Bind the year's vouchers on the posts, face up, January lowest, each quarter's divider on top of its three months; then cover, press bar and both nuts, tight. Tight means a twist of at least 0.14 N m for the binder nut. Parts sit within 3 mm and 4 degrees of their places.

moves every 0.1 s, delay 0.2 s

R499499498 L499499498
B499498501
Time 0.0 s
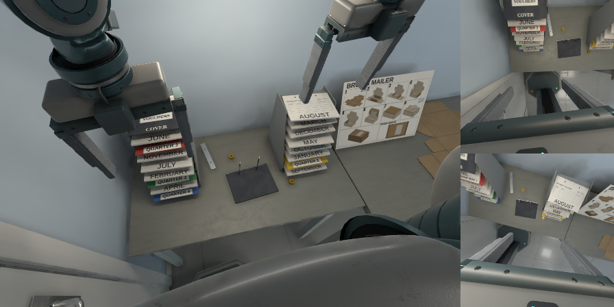C556 R554575339500600500595500531128e629546331 L464582300500600500595500531128e428451257

B495492503
B491484505
B486475507
B482467510
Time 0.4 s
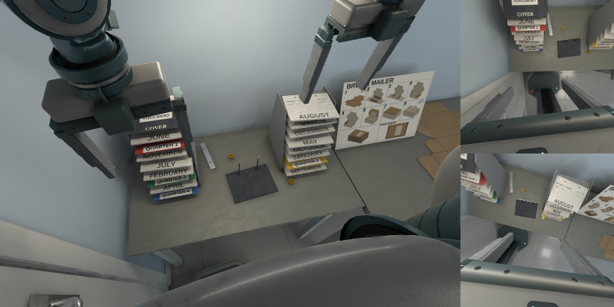C556 R555575339500600500595500531128e630546330 L464582300500600500595500531128e429450257

B477461513
B474455514
B472449515
B470445517
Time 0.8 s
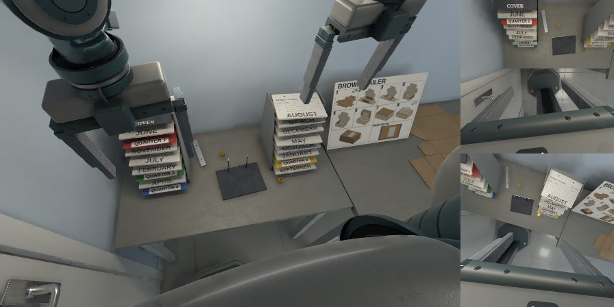C556 R554575338500600500595500531128e629546330 L464582300500600500595500531128e429450256

L500500500 B468442519
B467440519
B466439519
B466440519
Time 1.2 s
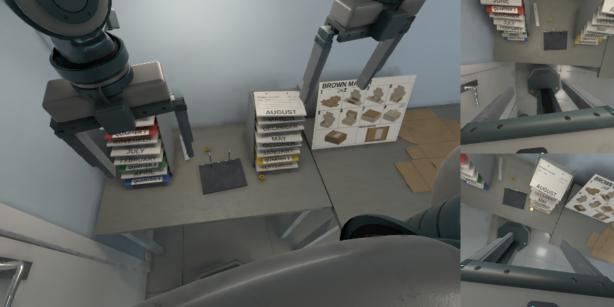C556 R554575339500600500595500531128e626546330 L464582300500600500595500531128e425451258

B467441519
B469443518
B470447517
B473452515
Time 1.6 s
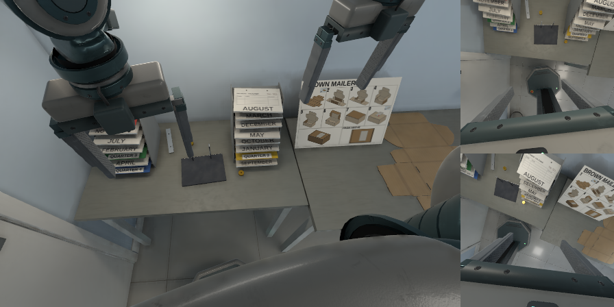C556 R554575339500600500595500531128e626546331 L464582300500600500595500531128e425451258

B476458513
B480464511
B484471509
B488479507
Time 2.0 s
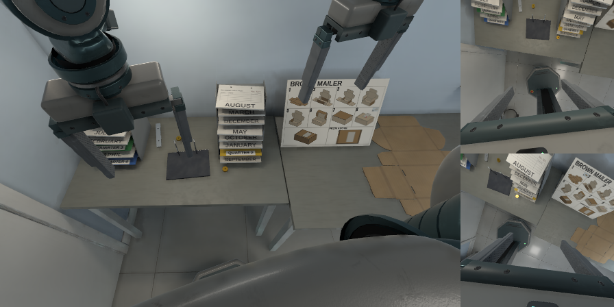C556 R553575339500600500595501531128e626546331 L463582300500600500595500531128e425451258

B493488504
B497495501
hold
hold
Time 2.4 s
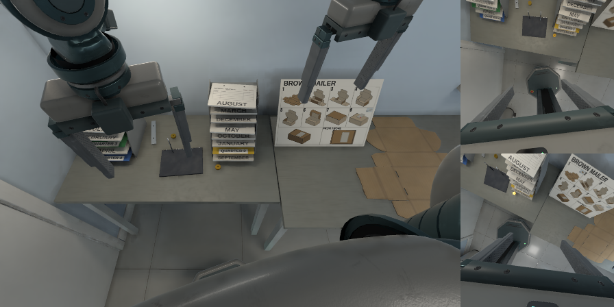C556 R553575339500600500595501531128e626546332 L463582300500600500595500531128e426451257

hold
R502499498
hold
hold
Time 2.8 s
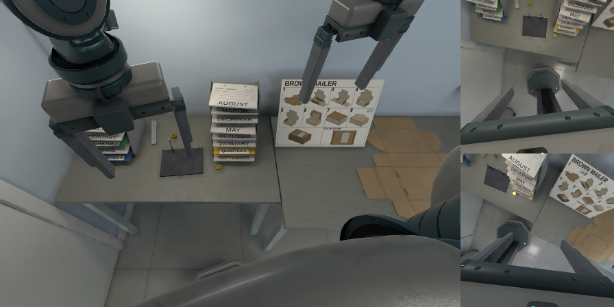C556 R554575339500600500595500531128e629546331 L464582300500600500595500531128e429451257

hold
hold
hold
R500504498e501506500 L500504498e501506502
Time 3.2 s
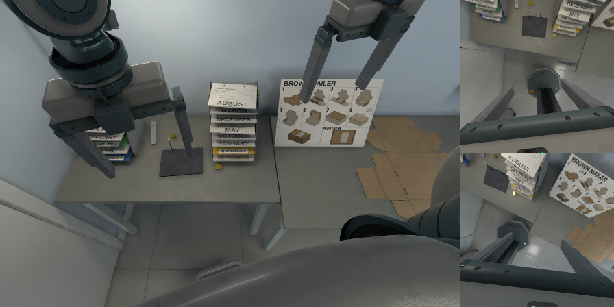C556 R554575339500600500595500531128e628546331 L464582300500600500595500531128e428451257

R500512498e501514500 L500512498e501514502
R500521498e500522500 L500521498e501522503
R499528499e501527499 L499528499e501527506
R499530499e501529499 L499531499e502528507
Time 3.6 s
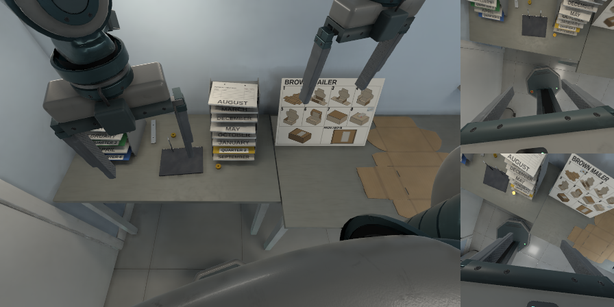C556 R554575339500600500595500531128e629545331 L464582300500600500595500531128e429450257

R499528499e501528499 L499528499e501527505
R499525498e500526500 L499526498e501526503
R499523498e500525500 L499523498e500525501
R499522498e500525500 L499523498e500526501
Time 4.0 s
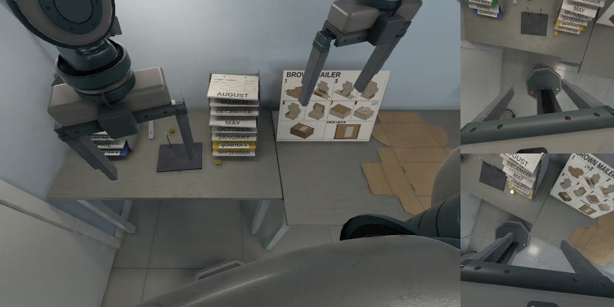C556 R554577339500600500595500531128e629546330 L464584300500600500595500531128e429450258

R499522498e499525501 L499522499e499526501
R499518498e498524501 L500519499e497525498
R499511499 L500512499
hold
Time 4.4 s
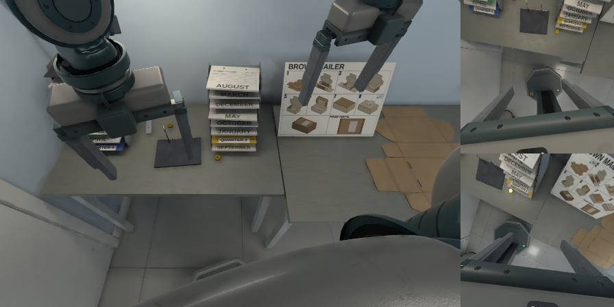C556 R554577339500600500595500531128e629546331 L464584300500600500595500531128e429450258

L499500498
hold
R500500498
hold
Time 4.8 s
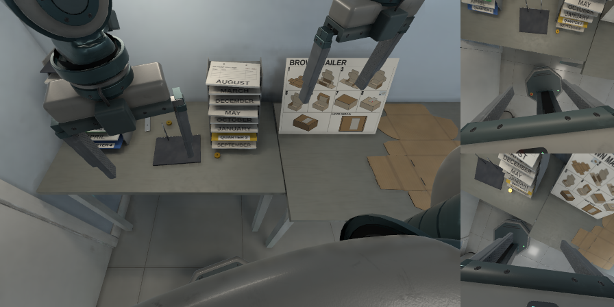C556 R554575339500600500595500531128e629546331 L464583300500600500595500531128e428451257

R498500499500500500496
R485503505502500501500e492496507
R468508512504499501496e484488514 Le500502501
R455513519506499502500e477480519
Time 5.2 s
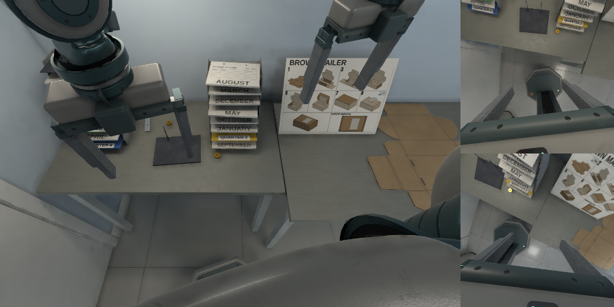C556 R553576339499600500595500531124e628546331 L464583300500600500595500531128e428451257

R449515522507498502495e473477520 Le498505499
R448514523507499503500e469482522
R449515522507498503496 Le498504500
R448514521507498504500
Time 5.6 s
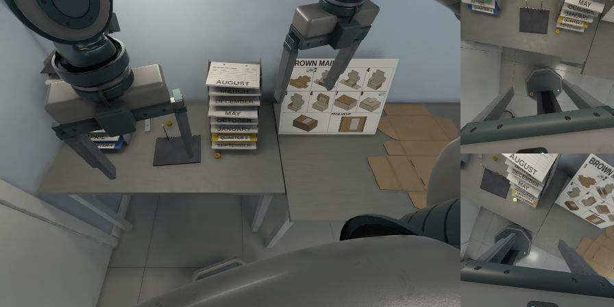C556 R539581346498600506595500532115e622541337 L464583300500600500595500531128e429450257

R448516522507498503496e460506525
R448515522508499503500
R448514522508499503496
R448514521508499503500
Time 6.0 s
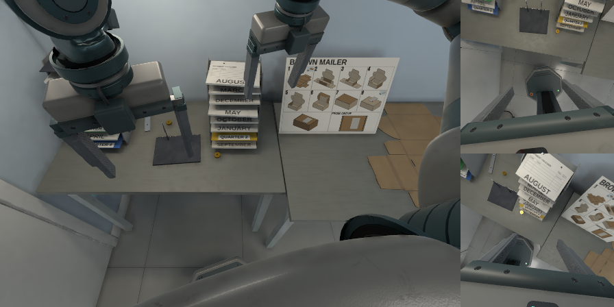C556 R519586355495599515594500534107e605539348 L464582300500600500595500531128e428450256

R448514522507499504496
R448515522507498504500
R448515522507498503495
R448515521508498503500
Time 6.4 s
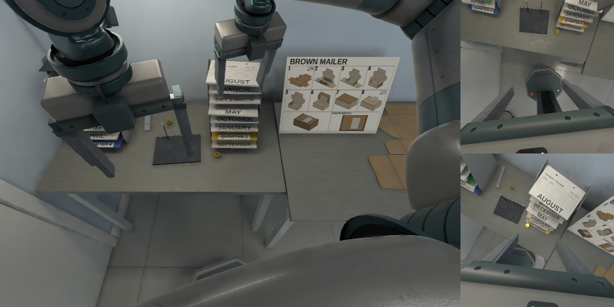C556 R504590362492597521594500535099e594541353 L464581300500600500595500531128e428450256

R448515521508499503496
R448515521508499503500
R449514521507498503500
R462511515
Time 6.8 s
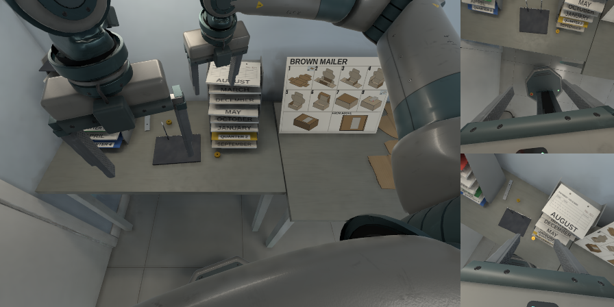C556 R486596370489595529593500537090e579544358 L464582300500600500595500531128e429450256

R479505508503499502500
hold
hold
hold
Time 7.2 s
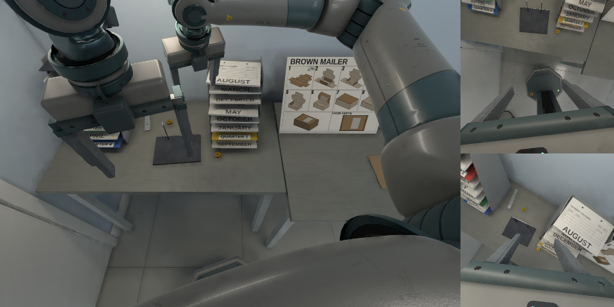C556 R475600376486593534592500538090e568547360 L464582300500600500595500531128e429450256

hold
hold
hold
hold
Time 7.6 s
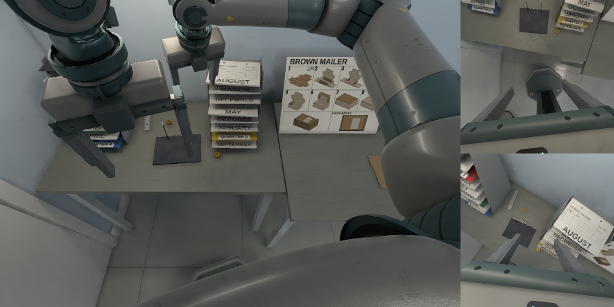C556 R475600376486593534592500538090e568547360 L464582300500600500595500531128e428450256

R500498498
hold
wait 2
R484501506500500500497
R468503513500500500490
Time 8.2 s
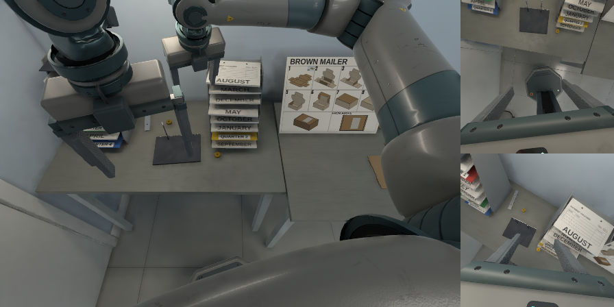C556 R475599376486593534592500538090e568547360 L464582300500600500595500531128e429450256

R455505518
R451505520501500500500
R452505520
R455507521501500500494
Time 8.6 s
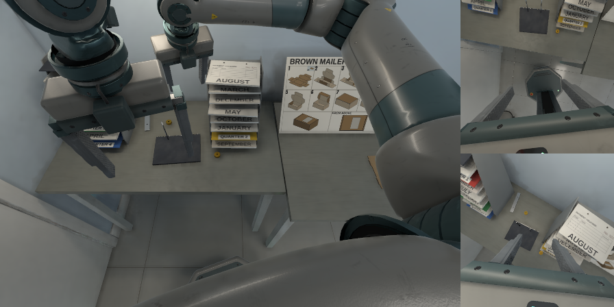C556 R466601380486593533592500538080e559548361 L464582300500600500595500531128e428450256

R461515523
R467524526501501501495
R471530527
R473531528502501501496
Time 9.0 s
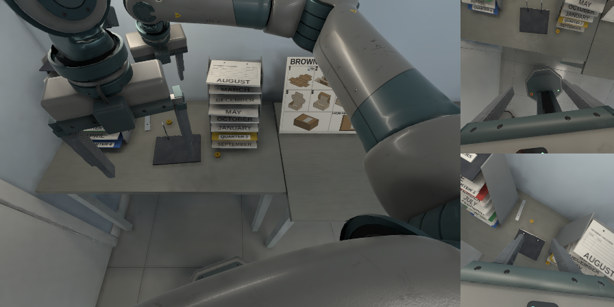C556 R450604388487593533592500538074e544549360 L464582300500600500595500531128e429450256

R475532526
R478532524
R483533520
R489534516
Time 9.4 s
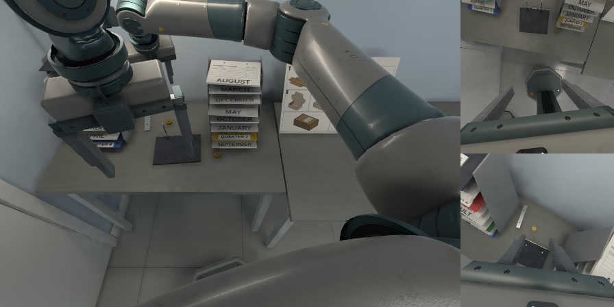C556 R440615397487593534593500537065e533555359 L464582300500600500595500531128e429450256

R492535514
R494535513501500500496
R494535513
R494535513
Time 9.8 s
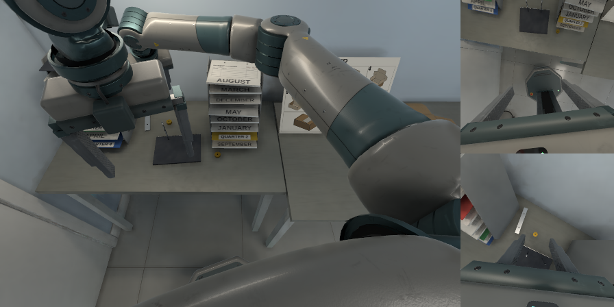C556 R435627404486593534593500537065e526561356 L464582300500600500595500531128e429450256

R493534513
R494532512
R496521507
R499510503
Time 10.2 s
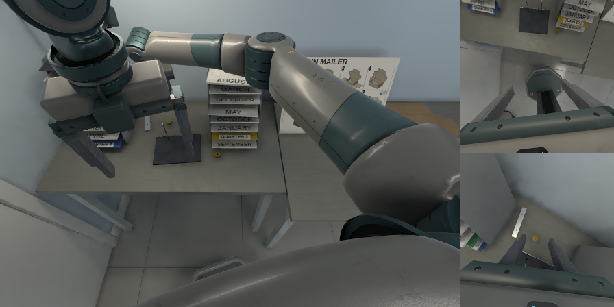C556 R433640409487593534593500537061e520568354 L464582300500600500595500531128e429450256

hold
hold
hold
hold
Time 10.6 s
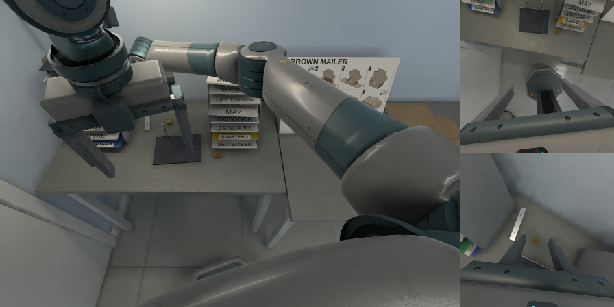C556 R432645411487593535593500537061e518571352 L464582300500600500595500531128e429450256

hold
hold
R501498499
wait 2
Re497496499
Re496489500
Re494481501
Re493478501
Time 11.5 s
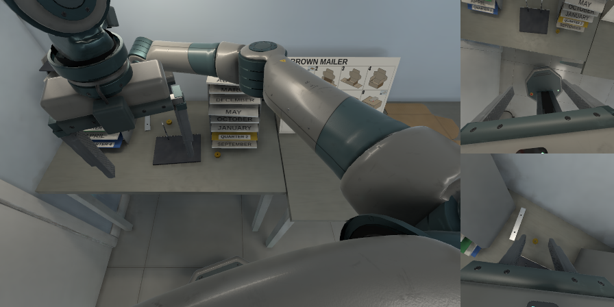C556 R432646411487593535593500537061e518569352 L464582300500600500595500531128e429450256

Re492477501
Re491478500
Re490478499
Re489479497 Le500500505
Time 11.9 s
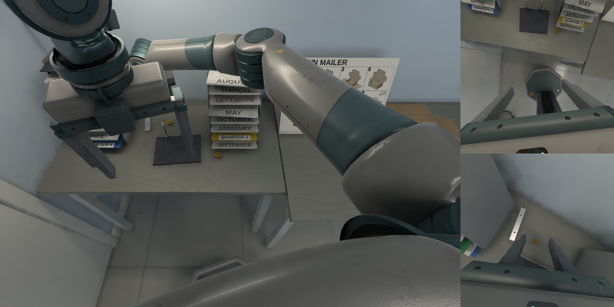C556 R432646411487593535593499537061e516563353 L464582300500600500595500531128e429450256

Re488480496
Re488482496 Le501499506
hold
hold
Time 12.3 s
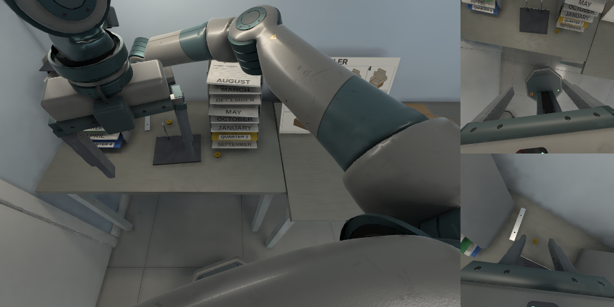C556 R432646411486593535593499537061e514555353 L464582300500600500595500531128e429450256

hold
hold
hold
hold
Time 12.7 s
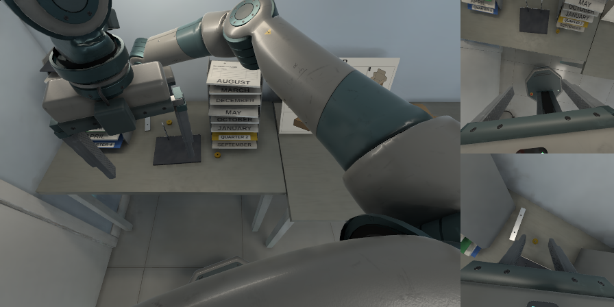C556 R432646411486593535593500537061e512552352 L464582300500600500595500531128e429450256

L502500499
L503502500500500499500
L505503500500500498500
L507505500499500497500e489507514
L510506501499500496500
L512508501499500494500
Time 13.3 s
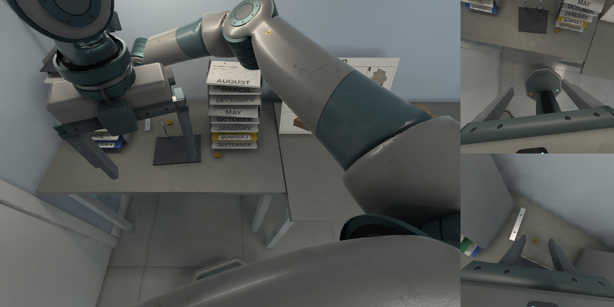C556 R432646411486593535593500537061e512552352 L465583300501600500595499531128e429451257

L514509502498499493500e482513522
L516510501498499493500e479516524
L518511502498499492500
L520512502498499491500e476521528
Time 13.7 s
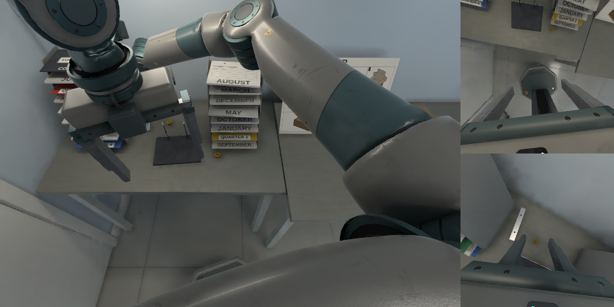C556 R432646411486593535593500537061e512552352 L469586301508600497595493531128e425454262

L522512502497498489500
L524513501497498488500e472528532
L525513501497497487500e471531532
L527513501496496487500
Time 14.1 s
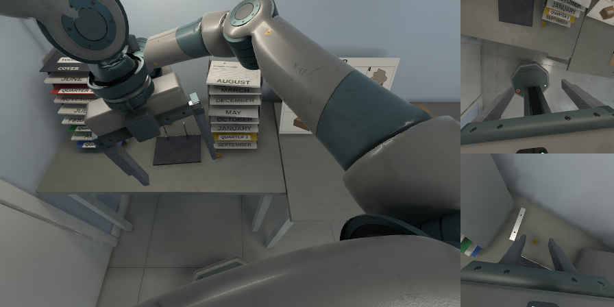C556 R432646411486593535593500537061e512552352 L476591302519598494593483533128e418460271

L528512501495496486500e469539532
L529511502495495485500e467543532
L530510502495494484500e464548531
L530509502494493484500
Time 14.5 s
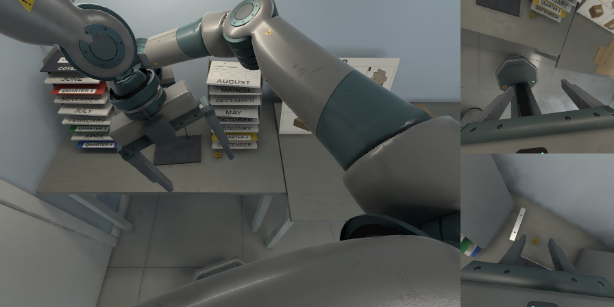C556 R432646411486593535593500537061e512551352 L487596303537592490587469539128e406474285

L530508502494492483500e466553528
L529507503493492483500
L528506504493491482500e465561523
L527505505492490482500e466564519
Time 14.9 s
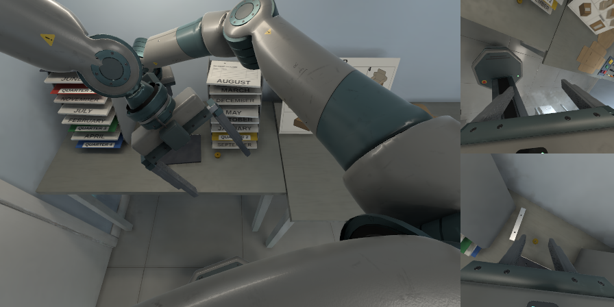C556 R432646411486593535593500537061e512552352 L496599303553584488577458548128e399486292

L525504506492489482500e467566516
L523502507491488482500
L521502508490488483500e470568508
L519502509490487483500
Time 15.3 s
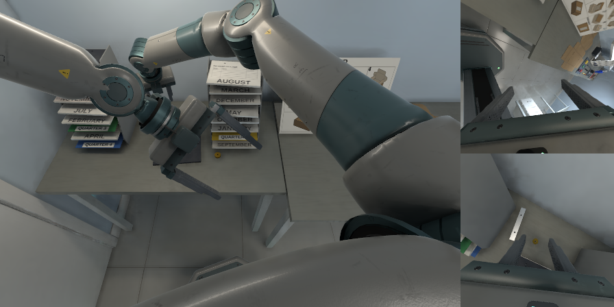C556 R432646411486593535593500537061e512552352 L505601306571569488560449561128e388506299

L516503511490487483500e472572500
L512503512490486483500
L509504512489486484500e475572492
Re497503498 L506505512489486485500
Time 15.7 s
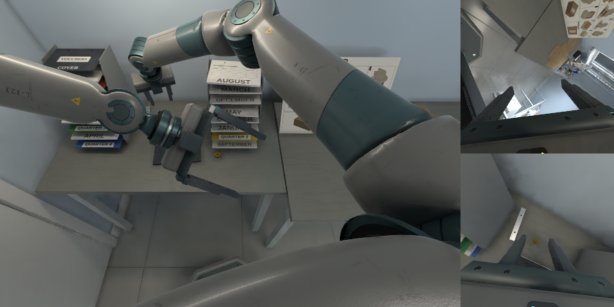C556 R432645411486593535593500537061e513551352 L511601309585552492539447576128e380526301

L504506513489486485500
L501506513489486486500
L499510512489486487500
L496510512489486488500
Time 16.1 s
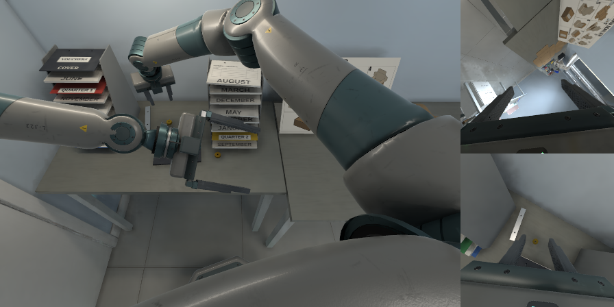C556 R432646411487593535593500537061e512551352 L513604315594533503513455588128e371554298

L495511512490487488500
L493511511490487489500
L492513510490488490500e490550472
L491513509491488491500
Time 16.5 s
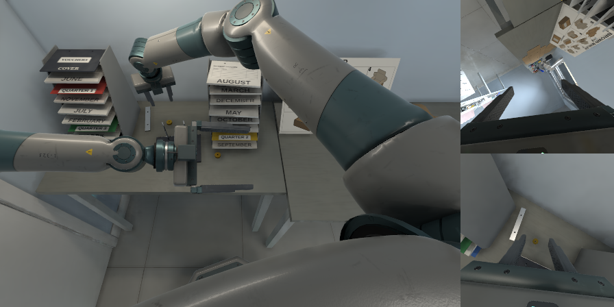C556 R432646411487593535593500537061e512551352 L511608319597520515492467594128e366573290

L490514508492489491500e493540473
L490513506492490492500e494537474
L490513505492490493500
L491512504493491494500
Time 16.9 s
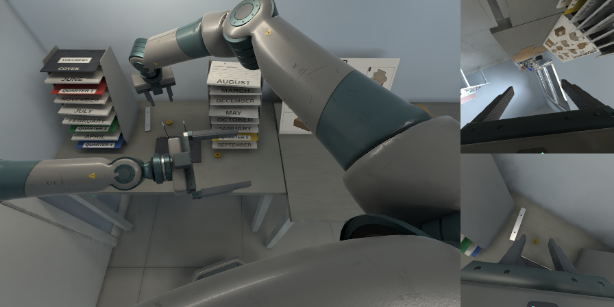C556 R432646411487593535593500537061e512551352 L508613322596513525478477595128e364583284

L492512503494492495500
L492511502495493495500
L493509501495494496500
L494508500496495497500
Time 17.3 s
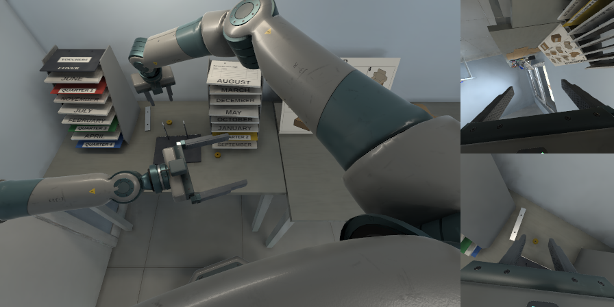C556 R432646411487593535593500537061e512551352 L504617324594509534467487594128e363591276

L495506501497496498500
L497505500498497498500
L498503500
L500502499499499499500
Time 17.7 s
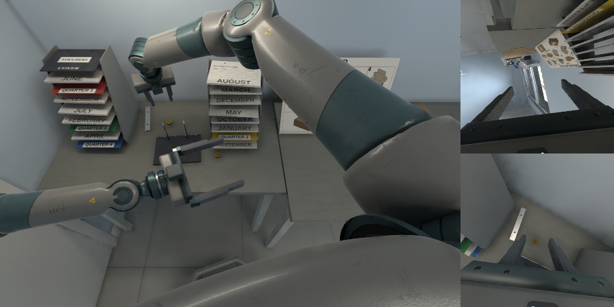C556 R432646411487593535593500537061e513551352 L501620325592507539461493592128e362597271

L501500499
hold
hold
hold
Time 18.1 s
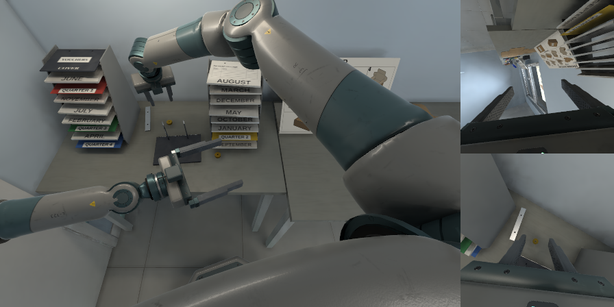C556 R432646411487593535593500537061e512551352 L500621325591506540460495592128e362600268

hold
L503498498
L504498498
hold
L503498499
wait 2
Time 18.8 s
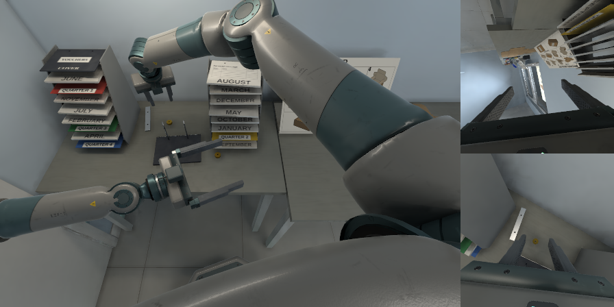C556 R432646411487593535593500537061e512551352 L501621325591506540460495592128e362599269

hold
hold
L503499501498499499500
L505499503496497497500e504500506
L508500507493496495500
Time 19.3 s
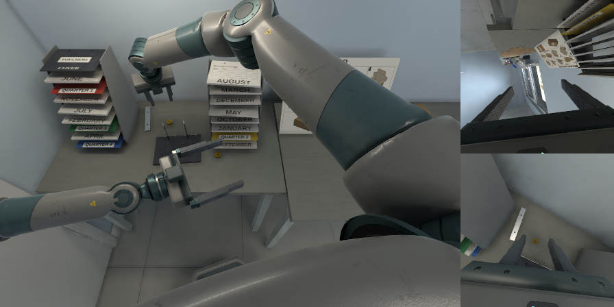C556 R432646411487593535593500537061e512551352 L501621325591506540460495592128e362599269

L510501511489494493500e511503513
L512503515485492490500e515505516
L514505519482490488500e519505520
L515508522480489485500e523507522
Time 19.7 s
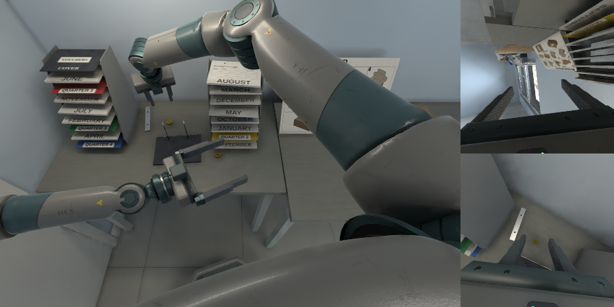C556 R432646411487593535593499537061e512551352 L504621328589504546454510588128e365599274

L516511524478487484500e527507525
L516514526476485482500e530506527
L514518527474484482500e534505529
L513522526473482481500e536505530
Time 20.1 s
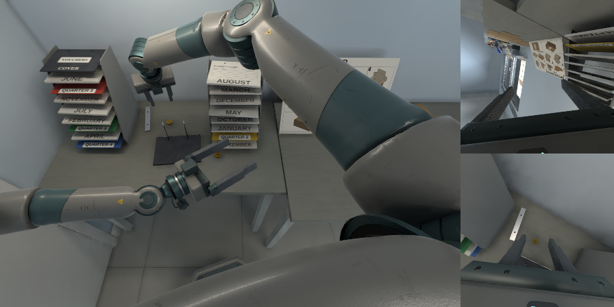C556 R432646411487593535593499537061e512551352 L508624336583501556448537577128e371601279

L510526525474481480500e540504531
L508529524475479480500e543503531
L504530522476478480500e545501530
L501530519478477481500e547500528
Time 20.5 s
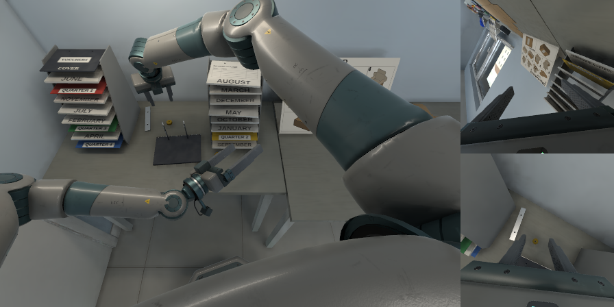C556 R432646411487593535593500537061e512551352 L512634346567504574449574543128e387604292

L498529516481477482500e548499527
L495526513485476482500e549498525
L491522509488476483500e548497523
L489517506492477484500e547496520
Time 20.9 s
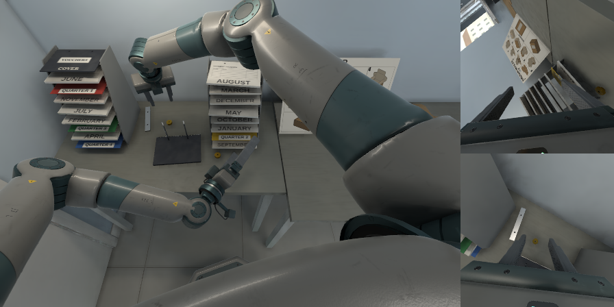C556 R432646411487593535593500537061e512551352 L512643352550510586459590513128e399604299

L487512504495478485500e545495517
L487507502498480486500e543494514
L487502500500482487500e540494512
L487499498502483488500e536495510
